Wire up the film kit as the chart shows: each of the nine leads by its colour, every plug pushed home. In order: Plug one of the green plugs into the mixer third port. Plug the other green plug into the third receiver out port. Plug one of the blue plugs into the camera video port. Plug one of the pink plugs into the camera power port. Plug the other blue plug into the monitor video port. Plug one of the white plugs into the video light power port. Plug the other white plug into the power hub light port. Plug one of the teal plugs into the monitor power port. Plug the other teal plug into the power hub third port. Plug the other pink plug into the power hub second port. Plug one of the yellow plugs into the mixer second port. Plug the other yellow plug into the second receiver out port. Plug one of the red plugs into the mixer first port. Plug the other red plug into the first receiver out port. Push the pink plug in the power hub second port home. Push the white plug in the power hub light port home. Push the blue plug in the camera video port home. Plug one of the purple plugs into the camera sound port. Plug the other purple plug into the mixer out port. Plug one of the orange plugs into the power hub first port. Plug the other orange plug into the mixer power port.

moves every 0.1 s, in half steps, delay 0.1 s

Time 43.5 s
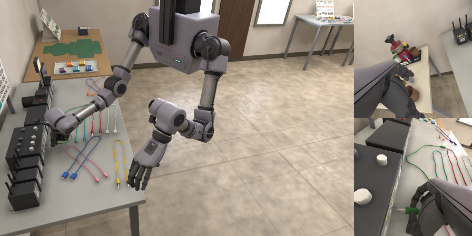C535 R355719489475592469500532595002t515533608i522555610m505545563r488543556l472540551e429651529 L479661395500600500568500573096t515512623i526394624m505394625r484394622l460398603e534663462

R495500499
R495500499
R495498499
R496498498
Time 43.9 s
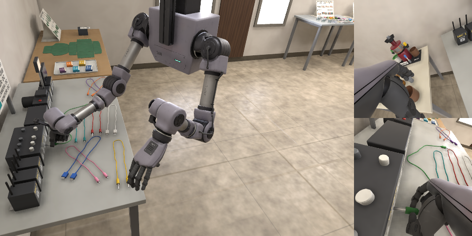C535 R354719489475592469500532595002t515533608i522555610m505545563r488543556l472540551e428650528 L479661395500600500568500573096t515512623i526394624m505394625r484394622l460398603e534663462

R496500498
R496500498
R495500499
R495498499
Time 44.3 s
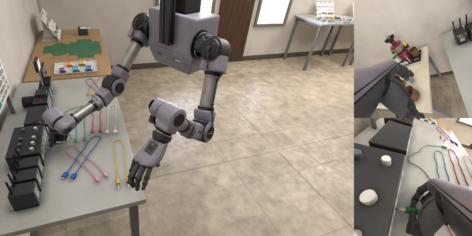C535 R353719489475592469500532595002t515533608i522555610m505545563r488543556l472540551e427649528 L479661395500600500568500573096t515512623i526394624m505394625r484394622l460398603e534663462

R494498497t504511495i499490494
R492498498t504513494i499489493
R492498498t505515493i499487492
R489498497t505517492i499485491
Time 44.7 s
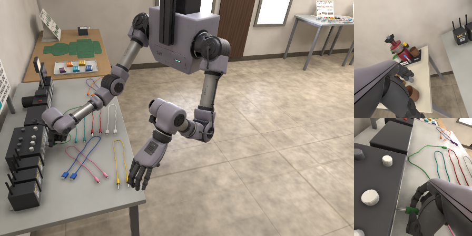C535 R352719489475592470500531595002t515533608i522555609m505545563r488543556l472540551e426648527 L479661395500600500568500573096t515512623i526394624m505394625r484394622l460398603e534663462

R489498497t505518490i499484489
R500498500t506519490i499483489
R500498500
hold
